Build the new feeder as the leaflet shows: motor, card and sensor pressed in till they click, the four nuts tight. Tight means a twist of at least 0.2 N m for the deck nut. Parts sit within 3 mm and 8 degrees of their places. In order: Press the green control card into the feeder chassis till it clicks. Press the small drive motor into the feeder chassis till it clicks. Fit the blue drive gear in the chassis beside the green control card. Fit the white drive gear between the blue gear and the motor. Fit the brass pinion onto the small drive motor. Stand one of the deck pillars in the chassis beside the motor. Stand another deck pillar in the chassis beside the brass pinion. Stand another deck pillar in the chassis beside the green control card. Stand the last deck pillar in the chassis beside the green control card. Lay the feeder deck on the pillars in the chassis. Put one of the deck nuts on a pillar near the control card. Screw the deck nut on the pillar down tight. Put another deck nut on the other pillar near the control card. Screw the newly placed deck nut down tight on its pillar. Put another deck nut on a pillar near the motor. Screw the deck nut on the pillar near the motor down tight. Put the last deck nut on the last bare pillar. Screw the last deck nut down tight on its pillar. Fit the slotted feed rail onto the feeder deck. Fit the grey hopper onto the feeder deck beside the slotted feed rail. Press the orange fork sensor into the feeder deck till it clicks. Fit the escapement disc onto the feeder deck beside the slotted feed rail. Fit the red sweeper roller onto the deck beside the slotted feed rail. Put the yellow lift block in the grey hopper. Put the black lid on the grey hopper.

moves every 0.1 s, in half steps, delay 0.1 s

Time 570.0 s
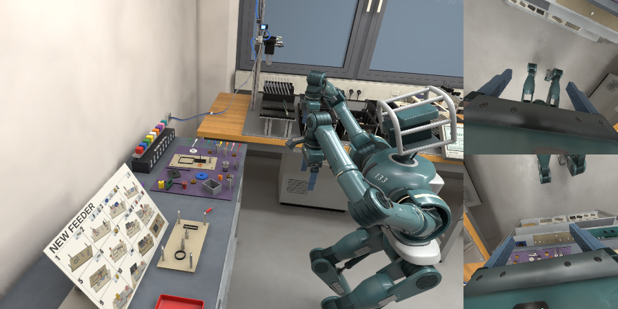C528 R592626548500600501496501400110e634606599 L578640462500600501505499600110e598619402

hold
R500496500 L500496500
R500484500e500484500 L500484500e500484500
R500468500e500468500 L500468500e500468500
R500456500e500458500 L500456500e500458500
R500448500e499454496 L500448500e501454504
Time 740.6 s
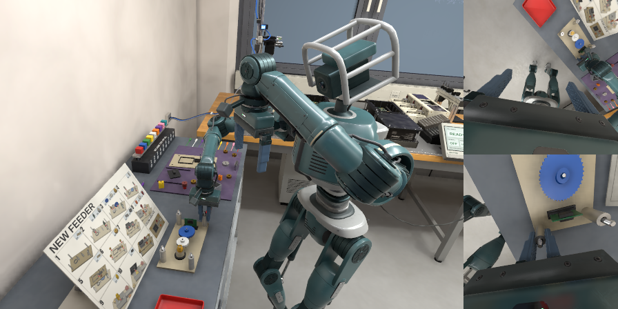C528 R485695470502600499401502517018e495628545 L520588406500600501461499592110e565568361

R498508513
R498510513502500500500
R500508512502506500500
R500500502500500500500
hold
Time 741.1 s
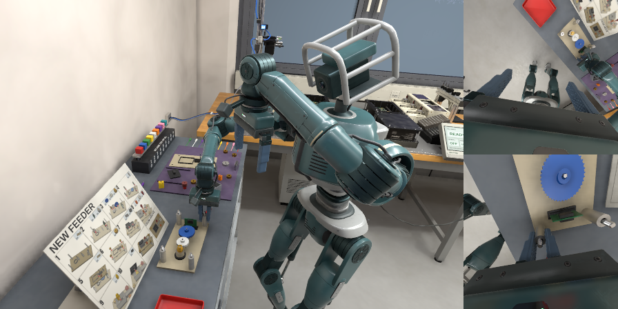C528 R485695470501600499401502514018e495628545 L520588406500600501460499592110e565568361

hold
R498500502
hold
R498500502500500500514
R498500502500500500512
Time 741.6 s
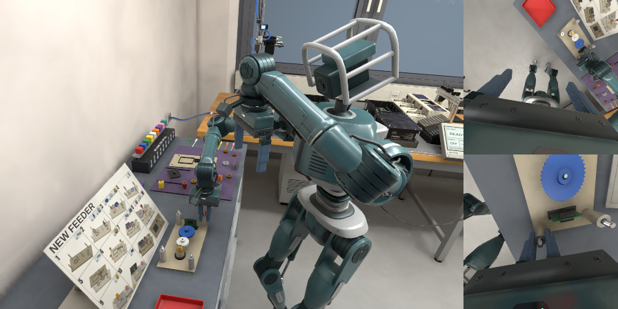C528 R486695470502600499401502514018e495628545 L520588406500600501461499592110e565568361

hold
hold
hold
R500492500
R500480500
R500460502
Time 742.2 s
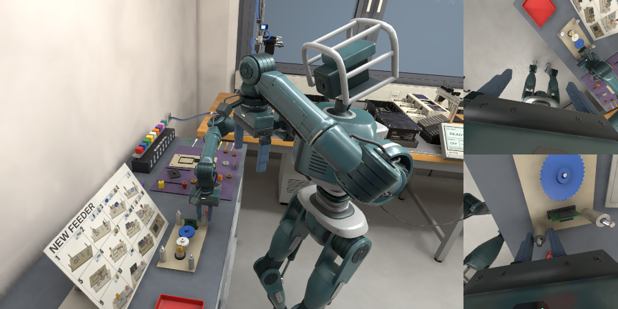C528 R485694470502600499401502514030e495628545 L520588406500600501461499592110e565568361

R501444506500502500500
R494444530500510500500
R485458560500520500500
R479476581502526500500
R477488590502530500500
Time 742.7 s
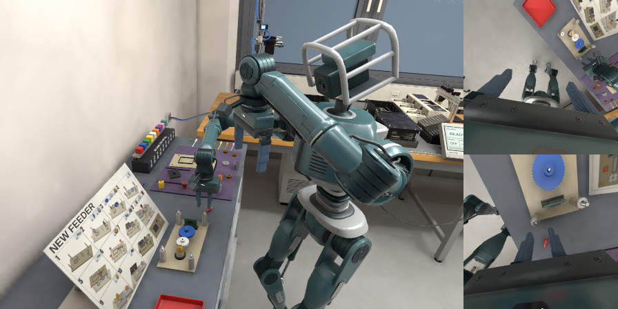C528 R484682477501600498402502521030e496622552 L520588406500600501461499592110e565568361

R479496592500530498500
R478498596500530500500
R478498594502530500500
R478500594502532500497
R479500592500532500507
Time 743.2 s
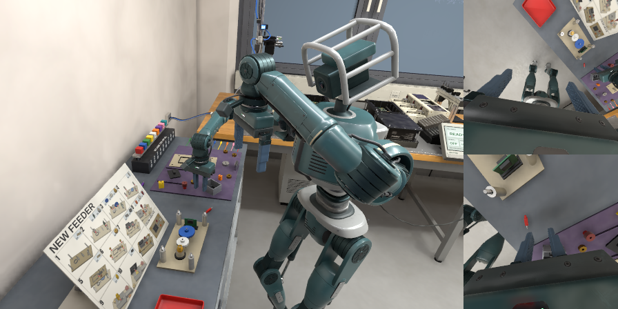C528 R478680502501600499412502548030e507615572 L520588406500600501461499592110e565568361

R482500593500532500500
R480500596502532500500
R482500595502532500500
R484502595500534500500
R486504594500536500500
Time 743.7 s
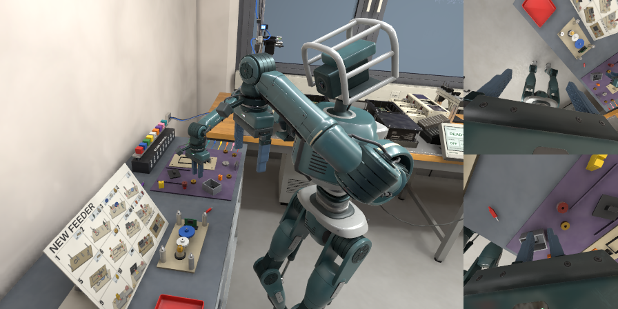C528 R472680527501600499430501572027e520608584 L520588406500600501461499592110e565568361

R486504596500536500500
R486504594500534500500
R487504592502534500500
R489506592502536500500
R491506589500534500500
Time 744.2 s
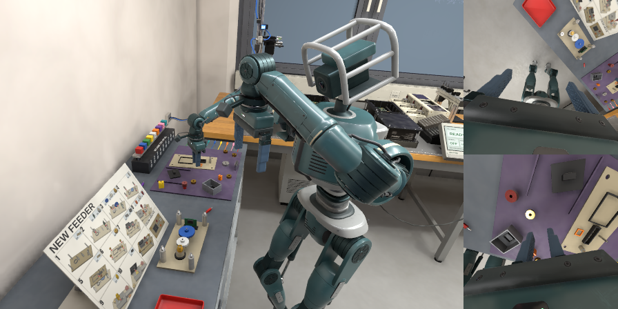C528 R468681553501600499458502591027e530601589 L520588406500600501461499592110e565568361

R491506591500534500500
R491506589500534502500
R493508589502536502500
R491508581502532500500
R492508573500528500500
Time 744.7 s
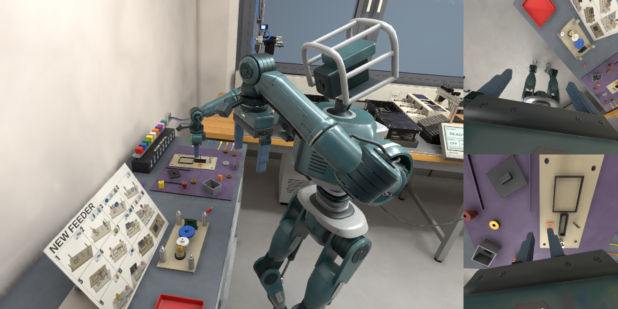C528 R466683578500600499489501599027e534598591 L520588406500600501461499592110e565568361

R493516558500522500500
R495524546500518500500
R497526525500510500500
R500524512502504500500
R501518504
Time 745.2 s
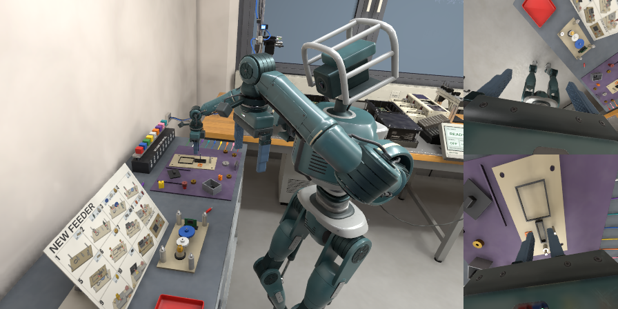C528 R464688592500600498509502600027e532600590 L520588406500600501461499592110e565568361

R500512502
hold
hold
R500500498
hold
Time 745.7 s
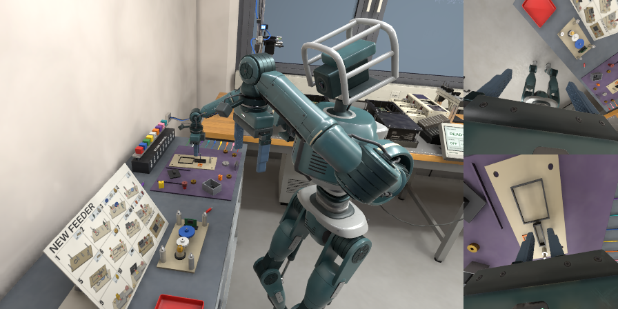C528 R464691593501600499509501600027e531601590 L520588406500600501461499592110e565568361

hold
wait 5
R500504500
R500510498
R501516496
R503522495
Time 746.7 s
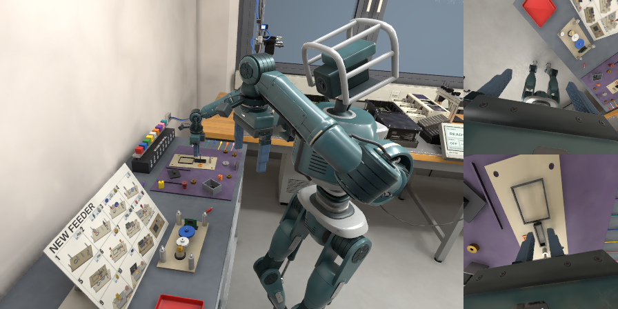C528 R464692593500600499509501600027e531601590 L520588406500600501461499592110e565568361

R501526496
R499528496
R500524498
R500520500
R500514500
